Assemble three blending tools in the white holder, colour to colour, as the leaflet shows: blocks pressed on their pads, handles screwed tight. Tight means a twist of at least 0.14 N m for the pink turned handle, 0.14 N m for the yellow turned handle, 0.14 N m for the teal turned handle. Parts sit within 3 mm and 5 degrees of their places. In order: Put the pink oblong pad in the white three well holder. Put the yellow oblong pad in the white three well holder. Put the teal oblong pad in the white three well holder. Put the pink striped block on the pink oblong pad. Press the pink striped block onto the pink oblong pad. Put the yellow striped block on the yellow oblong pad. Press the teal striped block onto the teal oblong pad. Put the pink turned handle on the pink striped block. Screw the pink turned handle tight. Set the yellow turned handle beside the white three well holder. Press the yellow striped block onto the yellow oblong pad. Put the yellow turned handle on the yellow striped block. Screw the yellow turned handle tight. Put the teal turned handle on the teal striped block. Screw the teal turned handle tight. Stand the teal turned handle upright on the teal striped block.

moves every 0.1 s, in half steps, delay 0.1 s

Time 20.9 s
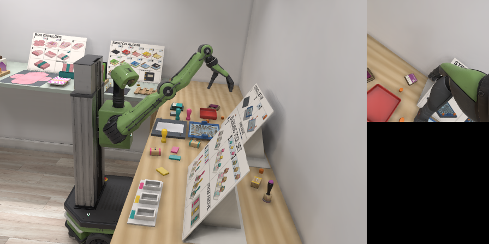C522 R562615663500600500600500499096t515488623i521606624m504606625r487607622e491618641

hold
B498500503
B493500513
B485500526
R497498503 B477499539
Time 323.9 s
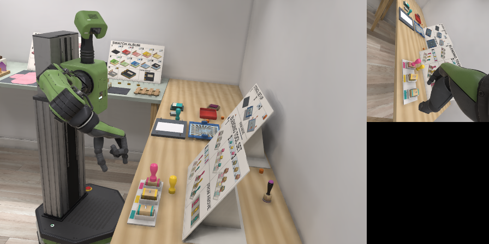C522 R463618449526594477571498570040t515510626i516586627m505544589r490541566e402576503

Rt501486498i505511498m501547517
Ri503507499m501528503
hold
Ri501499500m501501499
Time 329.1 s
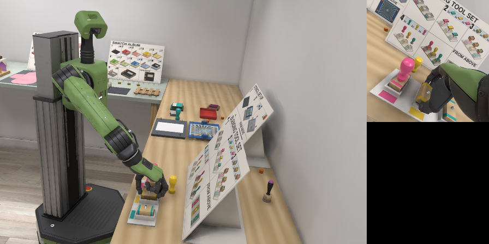C522 R489656471500600506600500495048t515513625i524576626m506576626r490540566e413576506

Rt501519497i499492499m500495498r500500497
Rt501518497m500493498
Rt501518497i499489498m500490498r500500497
Rr500500497
hold
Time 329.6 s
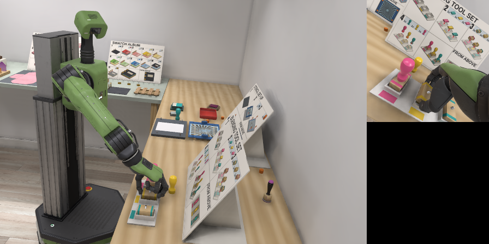C522 R489656471500600506600500495045t515516624i523576626m506577625r490540563e413576506

Rr500500497
hold
hold
Rr500501497
hold
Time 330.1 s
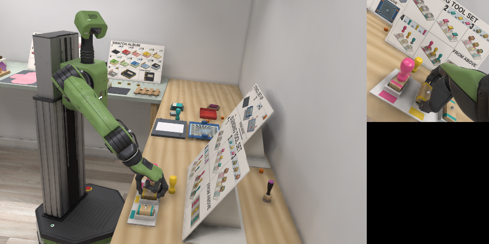C522 R489656471500600506600500495045t515516624i524576626m506576625r490541558e413576506

hold
Rt502518497r500501499
hold
hold
R501498501
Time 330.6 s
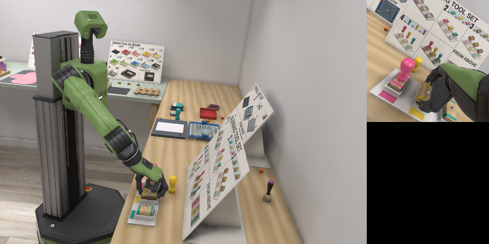C522 R489656471500600506600500495045t516516624i524576626m506576625r490542556e413576506

R501496501
R501496499
R500496494
R497498491497500500500
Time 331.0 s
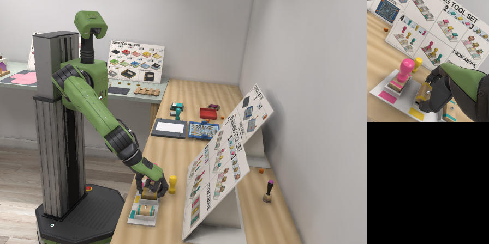C522 R489655471500600506600500495045t516516624i524576626m506576625r490542556e413575506

R497500491
hold
hold
hold
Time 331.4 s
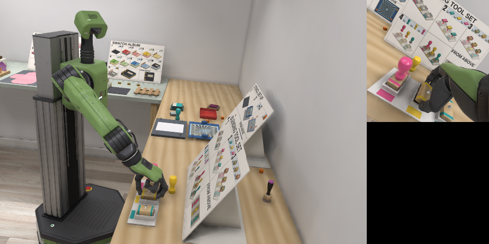C522 R489655469500600504600500496045t516516624i524576626m506576625r490542556e413576506

R500500500
R499502499
R499504499
R499504501
R500504503
R500504503
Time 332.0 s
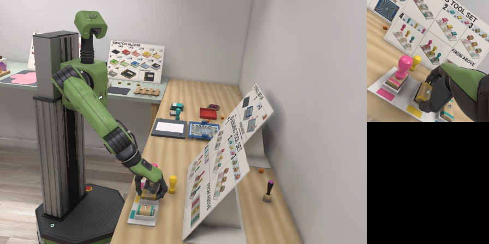C522 R489656469500600504600500495045t516516624i524576626m506576625r490542556e413576505

R500504503
R500504503
hold
R500502503
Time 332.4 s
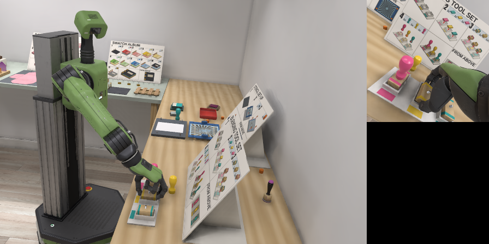C522 R489656469500600504600500495045t516516624i524576626m506576625r490542556e413576505

hold
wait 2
Rt500509499i500495499m500495499
R500498500t501500500i500499500m500499500
R500492500503500500500t500499500i500502500m500502500
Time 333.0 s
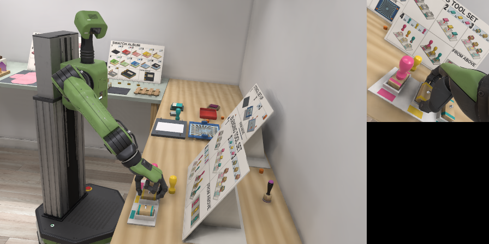C522 R489656469500600504600500495045t515515624i524576625m506576625r490542556e413576505

R499484501504500499500t500498500i500503500m500503500
R499480501504500499500t500497500i500504500m500504500
R500480503504500499500t499501500i500495500m500495500r500498510
R501486504
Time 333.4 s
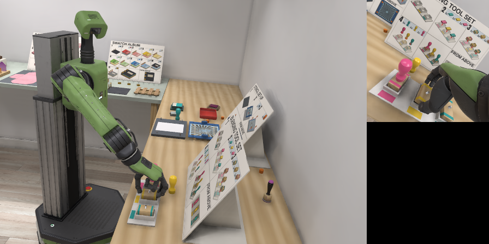C522 R489654470501600507600500495051t516513625i524579626m506579625r490542556e413576505

Rt500509499i499496499m500496499r500499507
Rt500504500i500497500m500497500r500500503
Rt500510500i500495500m500495500
R500500500t500504500i500496500m500496500
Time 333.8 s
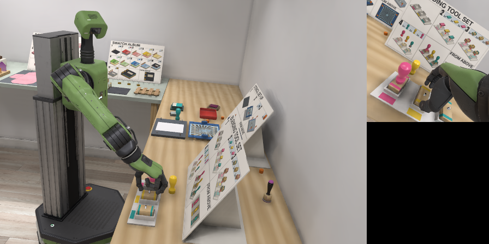C522 R489652470501600508600499496040t515519624i524573625m506573625r490540566e412575506

R500502500t500504500i500495500m500495500
R500506500499500501500t500504500i500497500
R500508500i500499500m500498500
R500508500497500500500t501510498i499495499m500495498r500500498
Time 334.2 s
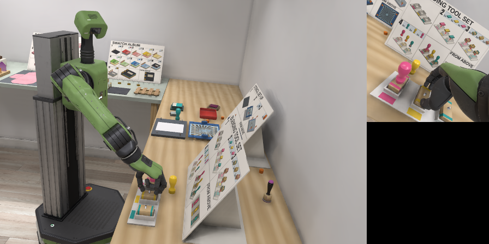C522 R489653470500600507600500496028t515524624i524568625m506568625r490540566e413575506

R501510501t500501500i500499500m500499500r500500499
R499510501t500506498i500496499m500496499r500500499
R499512501499500501500t500510498i500495499m500495499r500500497
hold
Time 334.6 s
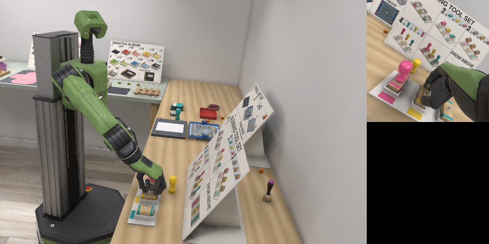C522 R489653470501600506600499495020t516530623i523565625m506564624r490540565e413575506

Rt500507499i500497500m500498500r500500497
Rt500501500m500499501r500500497
Rt500499500m500500501
R499512501t499497501i500500501m500501501r500501497
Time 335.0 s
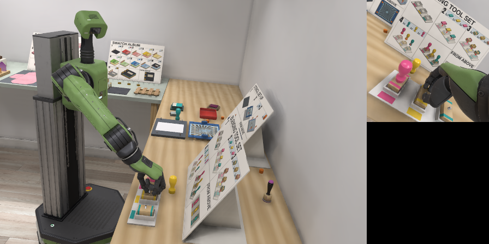C522 R489653470501600505600499496010t516536622i523562624m506561623r490540561e413575506

R499514501r500501499
R499518501499500501500t499497501r500501501
Rr500500503
Rt499497501
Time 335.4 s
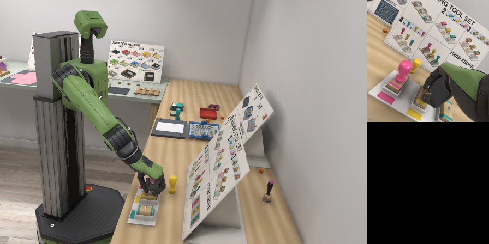C522 R489653470501600504600499495011t516534623i523560625m506561624r490541560e413575506

Rm500501501r500500503
Rt499497501
R497516500t499496501r500500502
R497506500504498501500m500502501
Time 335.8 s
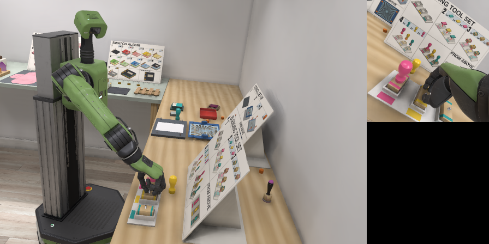C522 R489653470501600504600499495011t516534623i523560625m506560624r490541563e413575506

R497492500507498502500
R497466500508498500500t500495501i500506500m500506501
R496444499508496500500i500505500r500499502
R483448494503484503500t500497500i500505500
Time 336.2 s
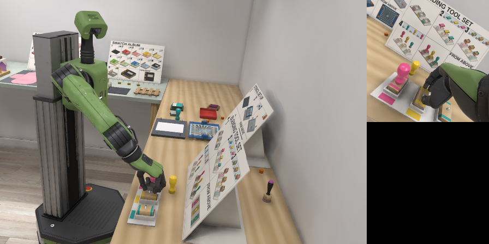C522 R489647470501600510600500497021t515529624i523565625m506565625r490541564e412574506

R501514501497502500500t500498500
hold
R507522504
hold
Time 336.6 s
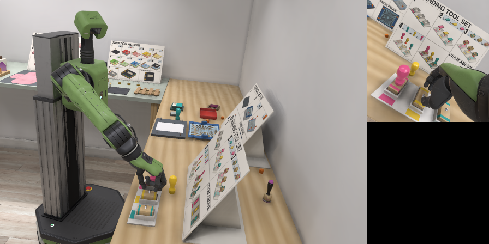C522 R489649470501600509600500497025t515527624i523567625m506567625r490540566e412574506

hold
R500490500503500500500
R500476500
R499458501504494499500
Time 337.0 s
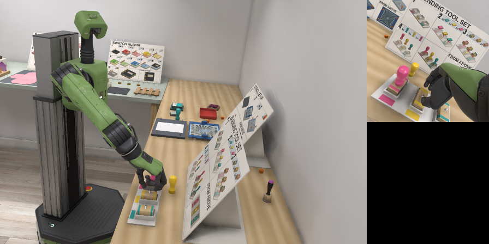C522 R489647470501599510600500497025t515527624i523567625m506567625r490540566e412574506

R494448506503490500500
R491446511501480501500
R487450518499472501500
R485452520497468500500
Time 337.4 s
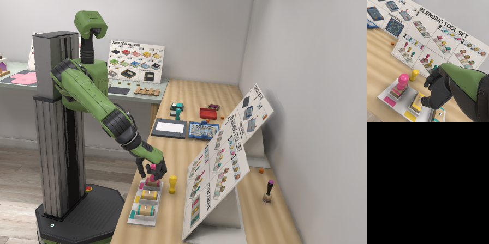C522 R487636472499599511599500510025t515527624i523567625m506567625r490540566e412571507

R484454518497468500500
R486464514497476500500
R490478510499484501500
R493490504
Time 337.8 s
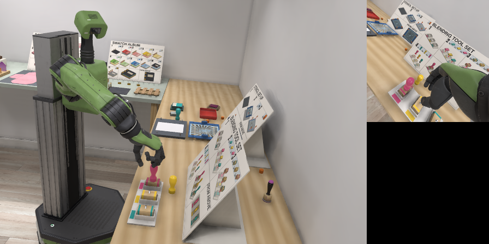C522 R485629474498600509596500527025t515527624i523567625m506567625r490540566e411569508

R499496501500496500500
R499500501
R499500501500500500500
R500500500 B501500501
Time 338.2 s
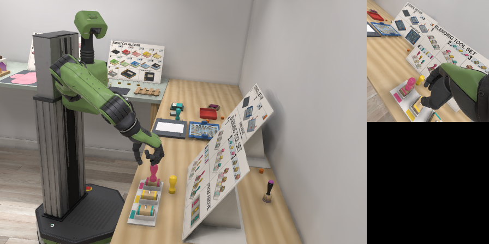C522 R484628475497600508596500529025t515527624i523567625m506567625r490540566e411568508

B510500509
B524500523
R507504502 B536501537
B537502541
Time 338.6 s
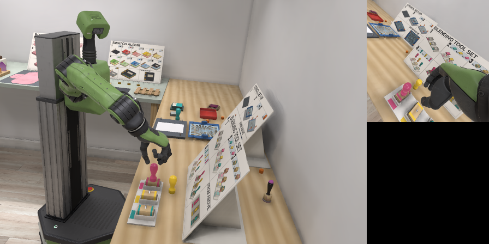C522 R499628478497600508594500534025t515527624i523567625m506567625r490540566e425568508

B527501530
hold
R486492500
R490494498
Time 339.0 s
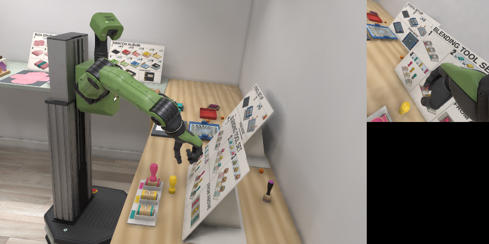C522 R515628483496600508592500539025t515527624i523567625m506567625r490540566e439568509

hold
hold
hold
hold
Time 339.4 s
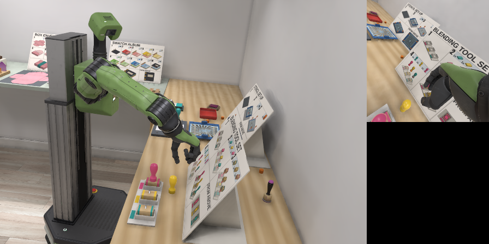C522 R514629483496600508592500539025t515527624i523567625m506567625r490540566e438568509

Ri500501500
Rt500493502i500509502m499493495
Rt500480502i497522502m499482481
Rt500469500i496531500m499478464
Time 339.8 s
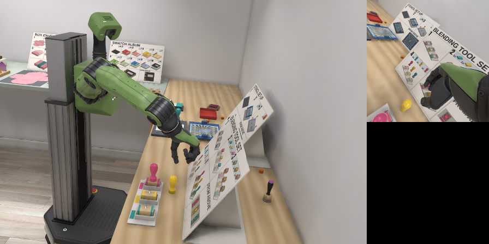C522 R514628483496600508592500539029t515523625i523572627m506563622r490540566e438568509

Rt500468497i493528497m500487460
Ri494518496m501494473
Rm501500486
Rm501499494
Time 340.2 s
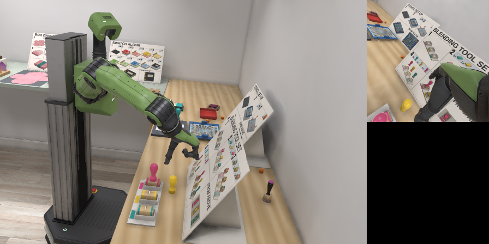C522 R514628483496600508592500539069t515490623i516605624m506544580r490540566e438568509

Rm500500495
hold
Rm500500499
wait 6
R494506500500496500500t500504501i500498500
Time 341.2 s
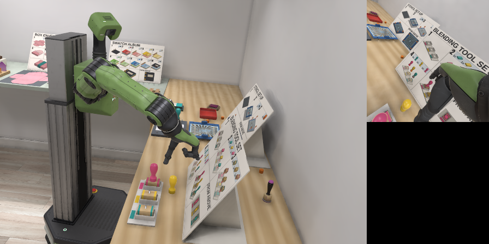C522 R514628483496600508592500539071t515488623i515605624m506544574r490540566e438568509

R487516501499490499500t500512501i500491501
R483526505497480500500t500515501i500488501
R480532508496476499500t500511501i500490500
R479534509496474496500t500511500i500490499
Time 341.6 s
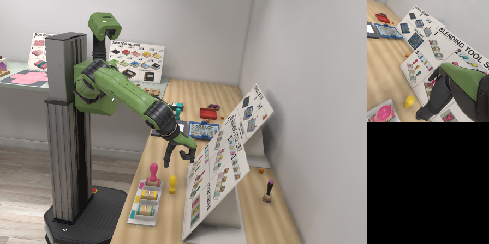C522 R511633483496600506587500550051t515502624i515592626m506544574r490540566e437570507

R480534511496474496500t500509500i500489500
R484528510497478497500t500503500i500499500
R489522508497482497500t500509500i500491500m500500499r500500499
R491514505499486499500t500503500i500496500m500499500r500501500
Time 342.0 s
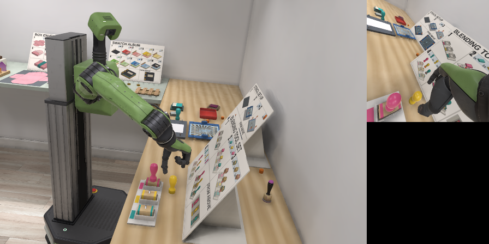C522 R508639485498600503578499563040t515509624i515585626m506544574r490540566e436572506

R493508504499490499500t500504500m500499500r500500501
Rt500503500i500496500m500500501r500500501
R500500503
Rt500503500
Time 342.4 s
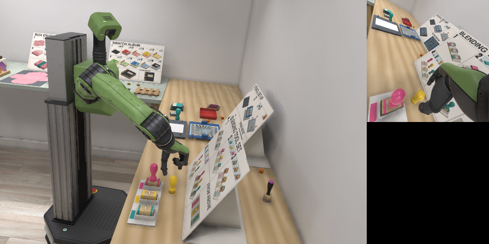C522 R507641485499600503575499566032t515514624i515578625m506543575r490540566e436573506

Rt500506499i500494499m500500499r500500499
R500500500t500502500i499500500
R503506500500502500500t501508499i501492499
R504512501499504501500t500499500i500502500
R506518503499504501500i500502500r500500501
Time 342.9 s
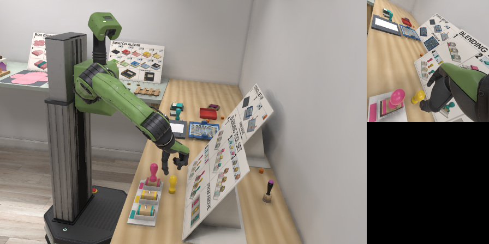C522 R507641486499600502575499566025t515519624i515574625m506543574r490540566e436573506

R504522504499504499500
R503526503499504499500
R501528504
R500526506499502499500
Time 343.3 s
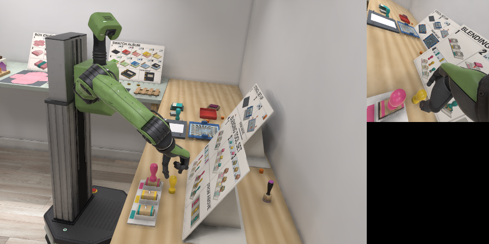C522 R508645486499600501577500564027t515518624i515576625m506543574r490540566e436574505

R500522506499500499500
R499514504
R500508503
R500504500
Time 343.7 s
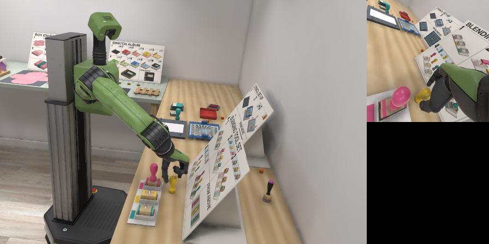C522 R508650487499600501577500563027t515518624i515576625m506543574r490540566e436575505

R500502500
hold
Rt500504500i500497500
R500500500i500496500
Rt500504500i500496500
